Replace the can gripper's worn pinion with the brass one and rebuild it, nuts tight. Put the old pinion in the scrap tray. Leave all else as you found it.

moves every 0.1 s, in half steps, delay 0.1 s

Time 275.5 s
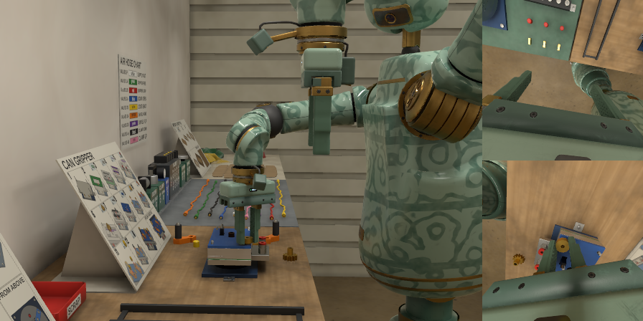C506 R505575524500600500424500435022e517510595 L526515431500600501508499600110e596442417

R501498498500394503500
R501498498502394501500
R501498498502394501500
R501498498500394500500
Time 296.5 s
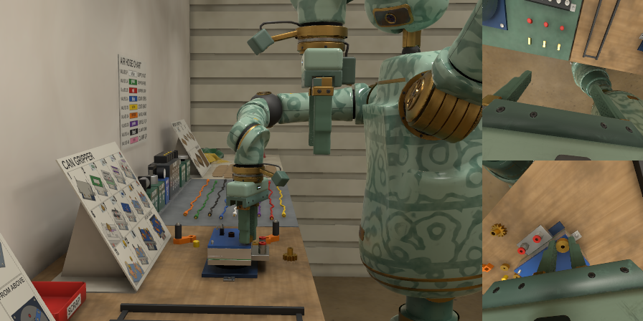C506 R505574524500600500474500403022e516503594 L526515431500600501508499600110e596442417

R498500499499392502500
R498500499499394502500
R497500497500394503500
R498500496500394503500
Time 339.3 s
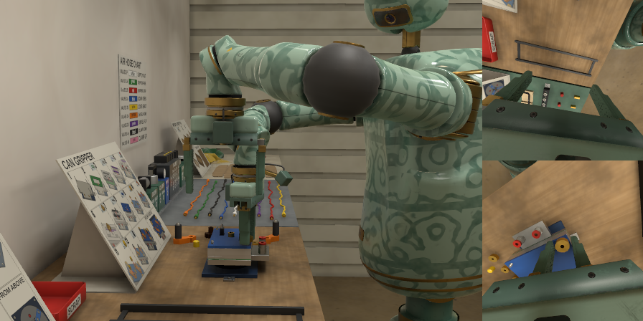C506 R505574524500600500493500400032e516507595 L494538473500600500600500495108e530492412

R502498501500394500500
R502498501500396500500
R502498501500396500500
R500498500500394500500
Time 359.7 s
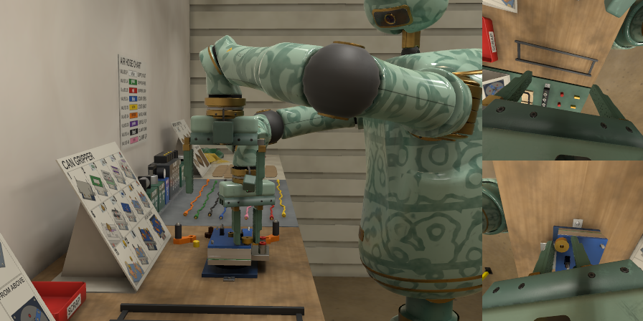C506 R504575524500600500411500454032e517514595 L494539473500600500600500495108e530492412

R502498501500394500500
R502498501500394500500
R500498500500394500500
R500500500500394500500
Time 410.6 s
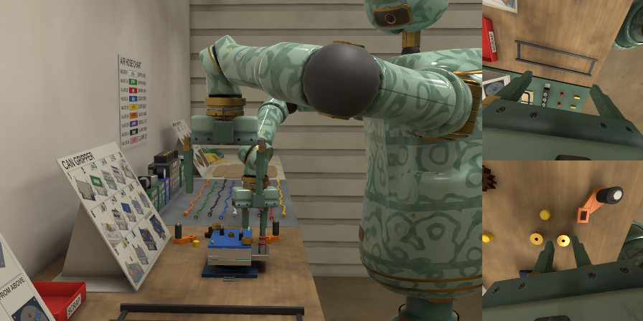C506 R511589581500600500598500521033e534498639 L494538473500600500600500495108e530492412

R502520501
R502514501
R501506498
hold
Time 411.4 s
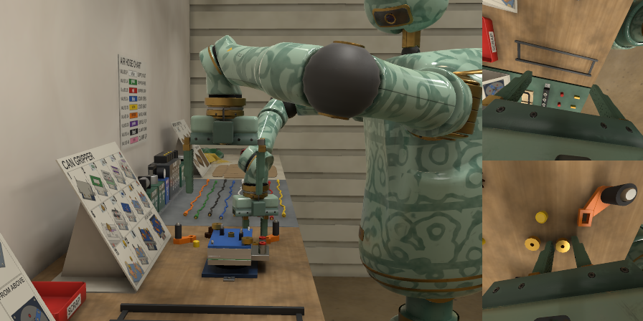C506 R511593581500600500598500521023e534500638 L494538474500600500600500495108e530492412

hold
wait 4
R502480501500498500500
R501460498500492500500
R495438488500482500500
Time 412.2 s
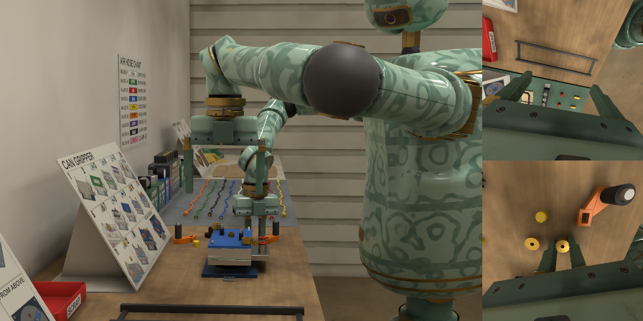C506 R511590581500600500598500522022e534498639 L493539474500600500600500495108e530492412

R489428473500472500500
R480440449501466498500
R470460430501462498500
R466468422500462500500
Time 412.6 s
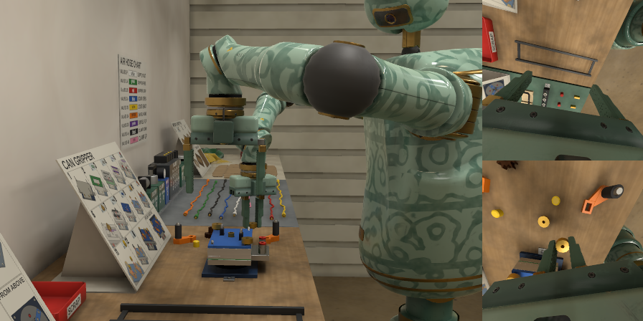C506 R507577573500600500590500543022e529490631 L494538474500600500600500496108e530492412

R468470420499464502500
R468470423499464502500
R468468423500464500500
R468470423500464500500
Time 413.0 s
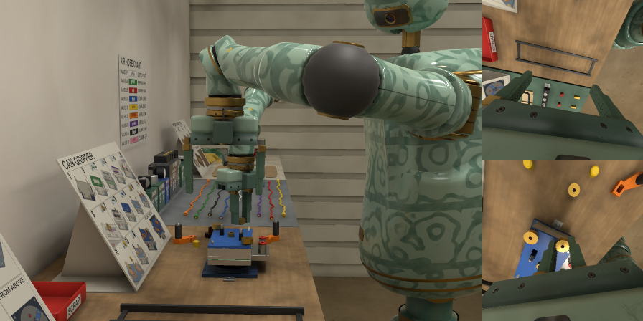C506 R499571556500600500574500567022e522487615 L494538474500600500600500495108e530492412

R466470422499464502500
R466470422499464502500
R468470423499462502500
R471474426499462502500
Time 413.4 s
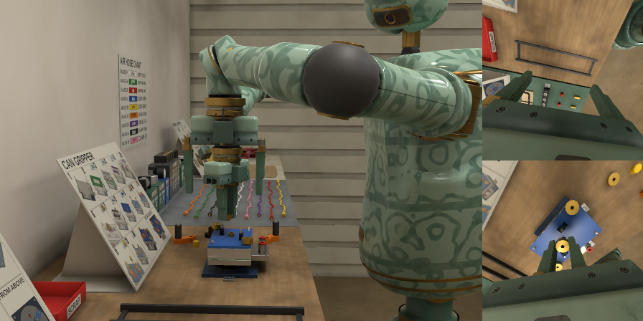C506 R492564538500600500553499585022e518485599 L494538474500600500600500495108e530492412

R471484431500464500500
R480518452500468500500
R491550477499472502500
R497550495499482502500
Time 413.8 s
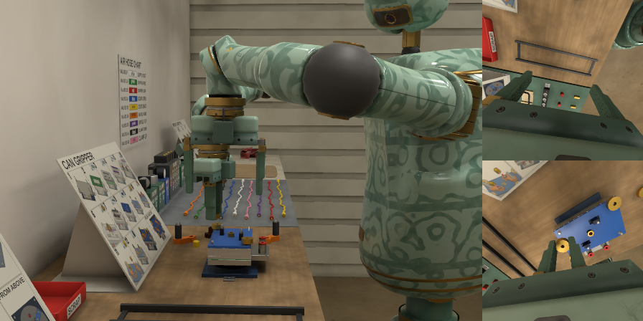C506 R486565526501600500529499596022e517489587 L494539473500600500600500495108e530492412

R499534502
R502518501
hold
hold
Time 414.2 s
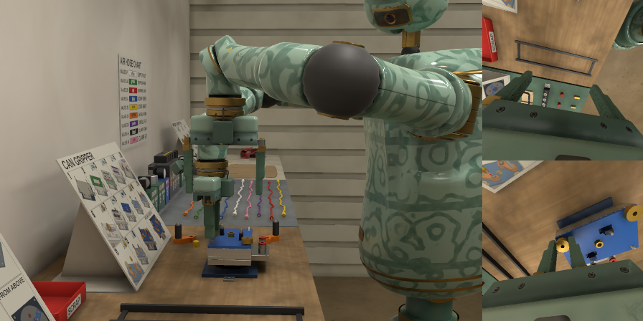C506 R486572525500600500524500597022e516492586 L494538473500600500600500495108e530492412

R502500501500498500500
hold
hold
R500498500
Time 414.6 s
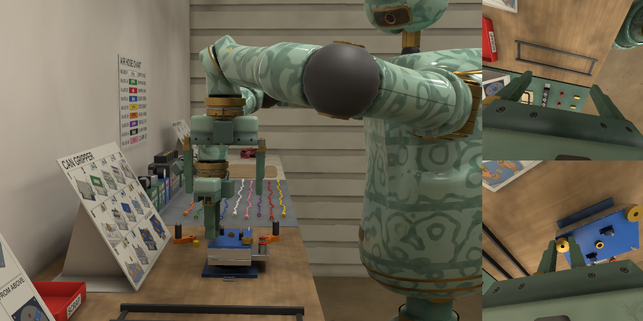C506 R486572525500600500523500597022e516492586 L494539473500600500600500496108e530492412

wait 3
R502500501
R500504500
R500506500
R500506500
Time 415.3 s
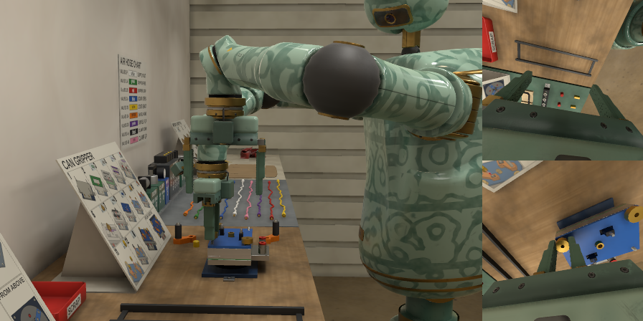C506 R486573525500600500523500597022e516492586 L494539473500600500600500495108e530492412

R502508501
R502508501
hold
hold
hold
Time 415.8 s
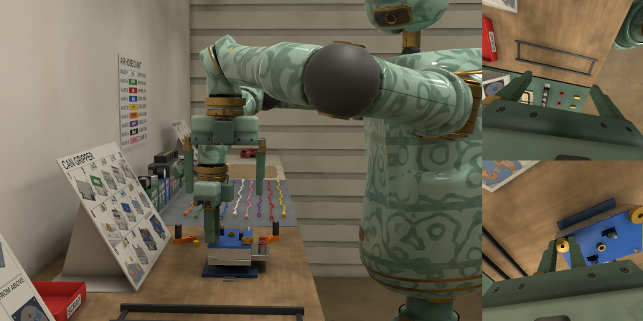C506 R486574525500600500523500597022e516493586 L494538473500600500600500495108e530492411

R500502500500546500500
R502502501500592500500
R502500501500608500500
R502500501500610500500
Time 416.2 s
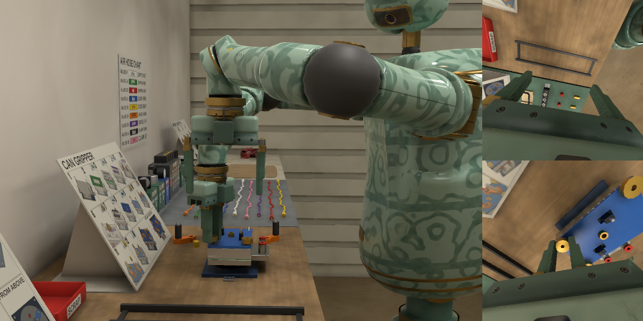C506 R486574525500600500570500571022e516494586 L494539473500600500600500495108e530492412

R503500500500608500500
R501500498498608499500
R501500498498608499500
R501500498500608500500
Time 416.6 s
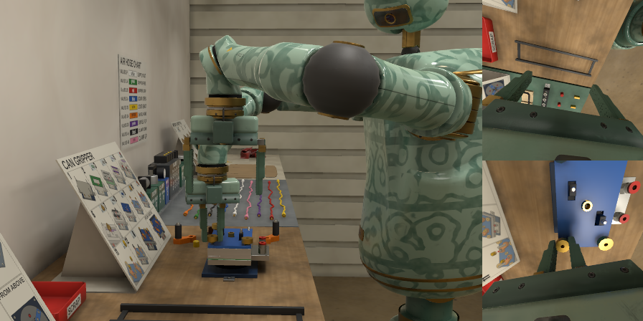C506 R486574525500600500600500497022e516495587 L494538474500600500600500495108e530492412

R501500498500608500500
R501500498498608499500
R501500498497608500500
R501500498500608500500
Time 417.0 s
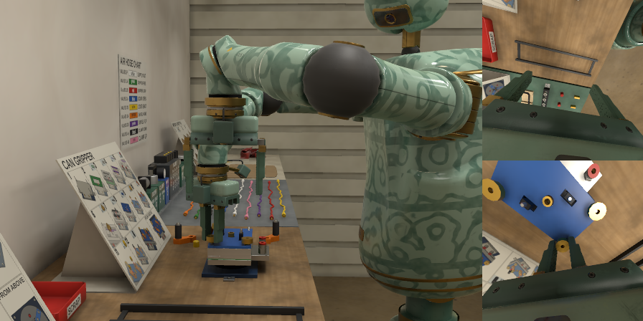C506 R486574525500600500565500424022e516497587 L494538474500600500600500495108e530492412

R501500498498608499500
R501500498498606499500
R501500498498608499500
R501500498498608499500
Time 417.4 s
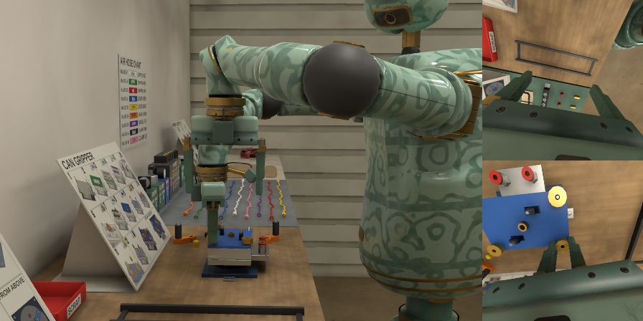C506 R486574525500600500489500401022e516499588 L494538473500600500600500495108e530492411

R501500498498608499500
R501500498497608500500
R500500500498608499500
R500500500498606499500
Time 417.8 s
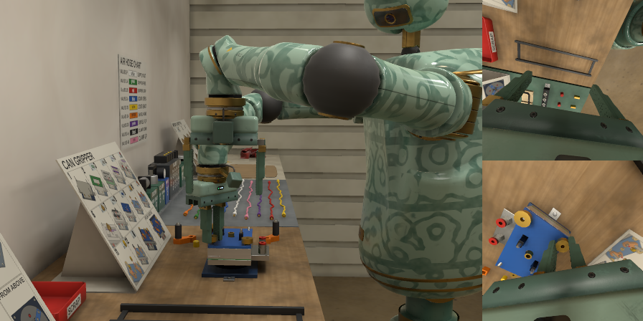C506 R486574525500600500420500441022e516502589 L494539473500600500600500495108e530492411

R500500500500608500500
R500500500500608500500
R500500500498608499500
R500502500500600500515
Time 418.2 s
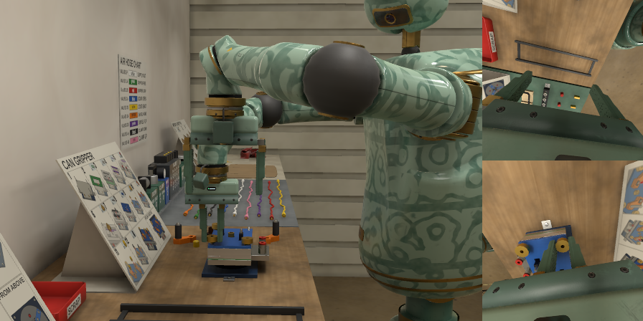C506 R486574525500600500402500519022e516506589 L494538473500600500600500495108e530492411

R502502501500562500510
R503500500498514499500
R501498498500458500500
R501498498499414502500
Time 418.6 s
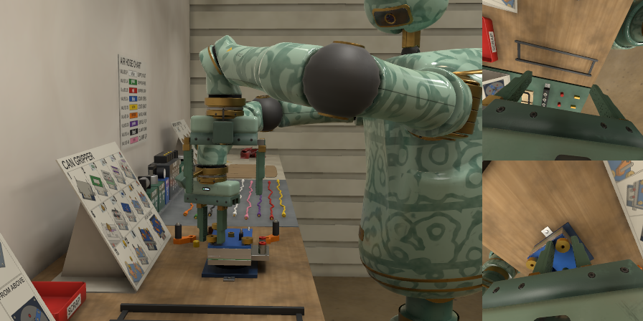C506 R486574525500600500405500532032e516506589 L494538474500600500600500495108e530492412

R503498500500396500500
R502498501500394500500
R500498500500394500500
R500496500500394500500
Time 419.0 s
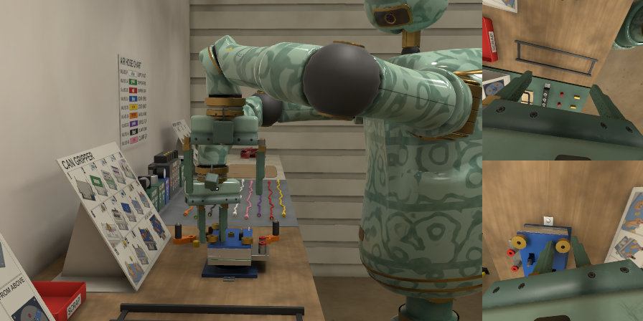C506 R486574525500600500411500454032e516503589 L494539473500600500600500495108e530492412

R503498500499394502500
R503498500499394502500
R502498501502394501500
R502498501502394501500
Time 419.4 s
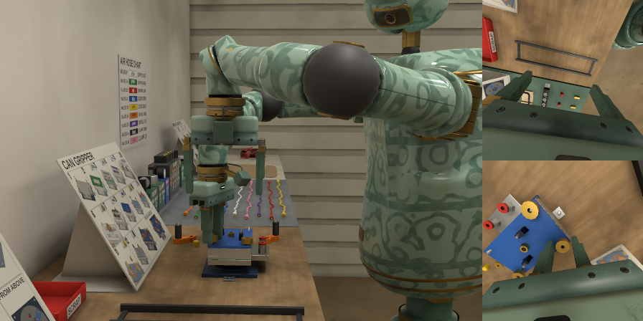C506 R486574525500600500472500404032e516500588 L494538474500600500600500495108e530492412

R502500501500394500500
R500500500500394500500
R500498500500394500500
R502498501499394502500
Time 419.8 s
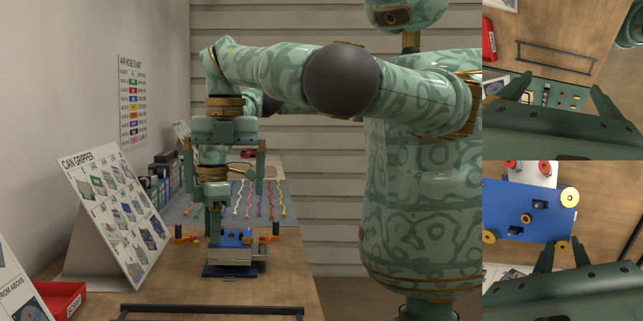C506 R486574525501600500551500414032e516497587 L494539473500600500600500495108e530492412

R500498503499394502500
R500500503502396501500
R500500500502396501500
R500498500500394500500
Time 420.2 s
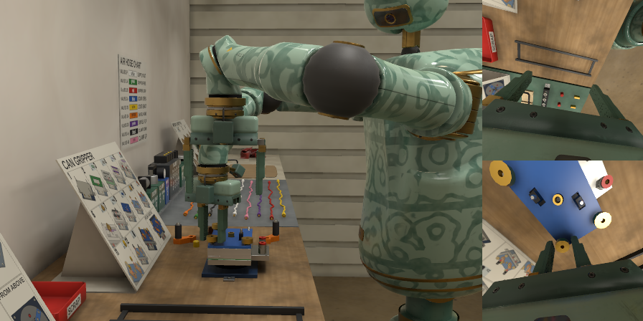C506 R486574525500600500597500477032e516495587 L494539473500600500600500495108e530492412

R500498500500394500500
R500498500500394500500
R500498500500394500500
R500500500502394501500
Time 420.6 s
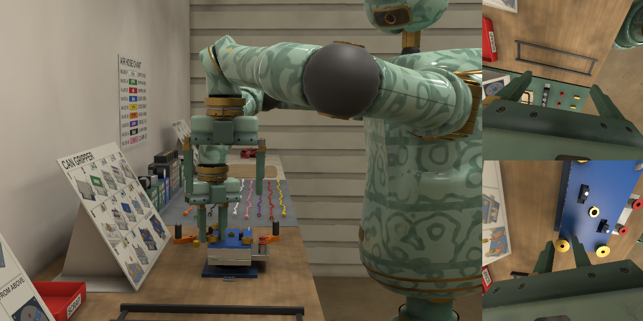C506 R486574525500600500584500554032e516493586 L494539473500600500600500495108e530492412

R500500500502394501500
R500498500500394500500
R500498500500394500500
R502500501500394500500
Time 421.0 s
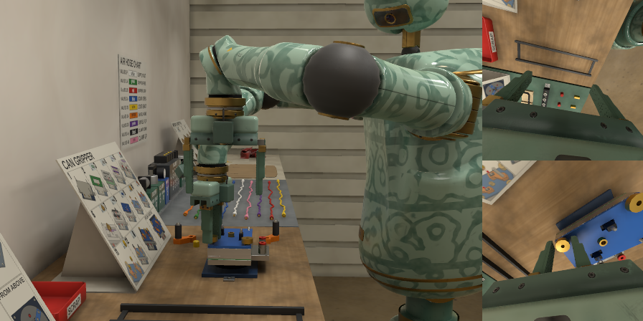C506 R486574525500600500518500598032e516492585 L494539473500600500600500495108e530492412

R503500500502394501500
R501500498502402501500
R500498500500440500500
R500498500500480500500
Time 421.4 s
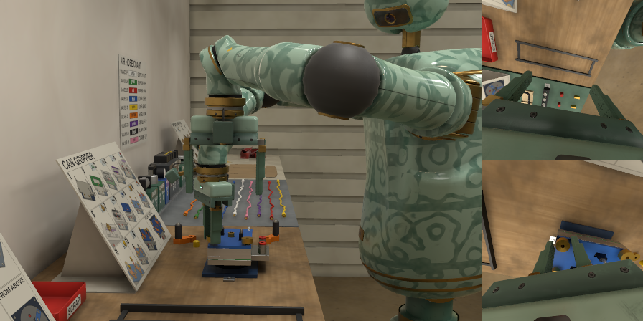C506 R486574525500600500454500589032e516491585 L494539473500600500600500495108e530492412

hold
R502500501500500500468
hold
hold
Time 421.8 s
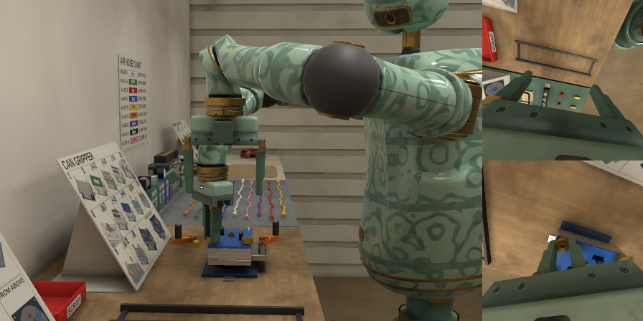C506 R486574525500600500452500588022e516491585 L494539473500600500600500495108e530492411

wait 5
R502500501500546500500
R502500501500590500500
R502498501498604499500
R502498501498606499500
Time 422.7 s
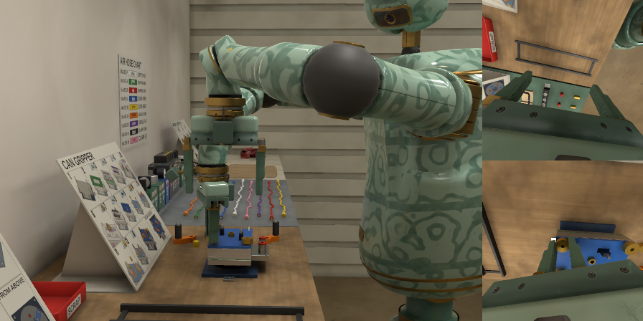C506 R486574525500600500494500600022e516492585 L494539473500600500600500495108e530492412

R502498501498606499500
R502498501498606499500
R502498501498606499500
R502498501498606499500
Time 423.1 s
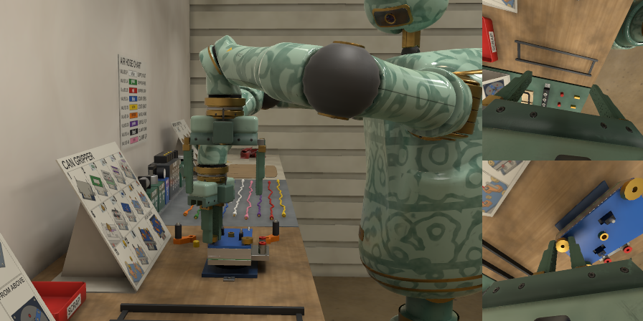C506 R486574525500600500568500573022e516493586 L494539473500600500600500495108e530492412

R502498501498606499500e498514506
R503498500498606499500
R503498500500606500500
R503498500500606500500
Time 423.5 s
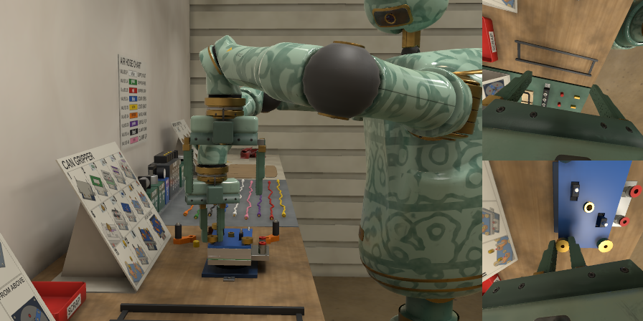C506 R486574525500600500600500501022e516495586 L493539473500600500600500495108e530492412

R503498500497606500500
R503498500498606499500
R503498500498606499500
R501498498500606500500
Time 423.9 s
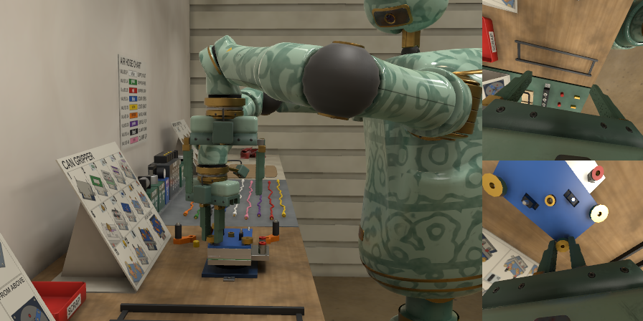C506 R486574525500600500570500428022e516497587 L493539473500600500600500495108e530492412

R501498498498606499500
R501498498498606499500
R501498498500606500500
R501498498498606499500
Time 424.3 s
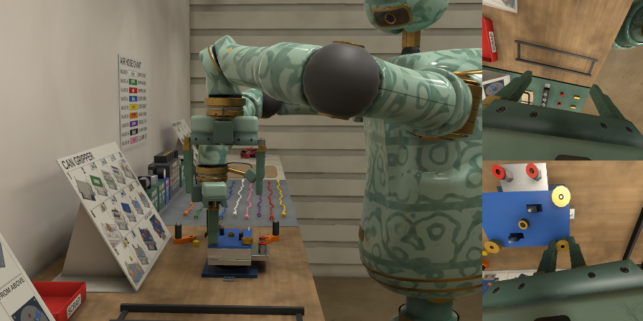C506 R486574525500600500496500400022e516499588 L494539474500600500600500495108e530492412

R501498498498606499500
R501498498500606500500
R501498498500606500500
R501498498498606499500
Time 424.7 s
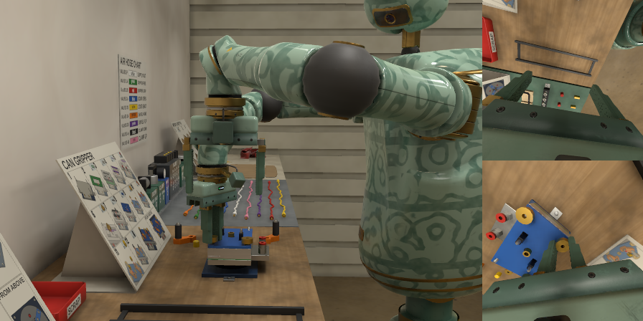C506 R486574525500600501425501434022e516502588 L494539474500600500600500495108e530492412

R501498498497606500500
R501498498499606502500
R501498498498606499500
R500498500498598499515
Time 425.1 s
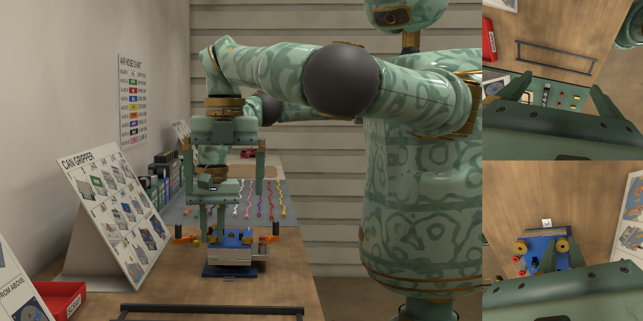C506 R486574525500600500400500509022e516505589 L493539474500600500600500495108e530492412

R500498500500560500510
R500500500500520500500
hold
R503500500498492499500
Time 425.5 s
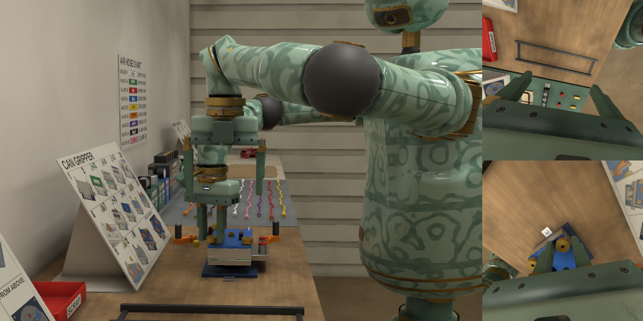C506 R486574525500600501411500545032e516506589 L494539473500600500600500496108e530492411

R503500500500456500500
R502500501499416502500
R502498501499396502500
R502498501500394500500
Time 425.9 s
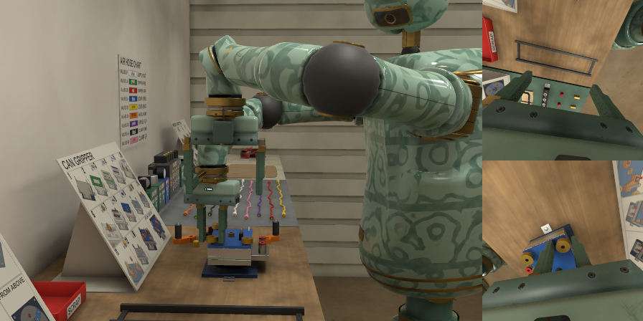C506 R486574525500600500400500503032e516504589 L494539473500600500600500495108e530492412

R503498500502394501500
R501498498502394501500
R500500500500394500500
R502500501500394500500
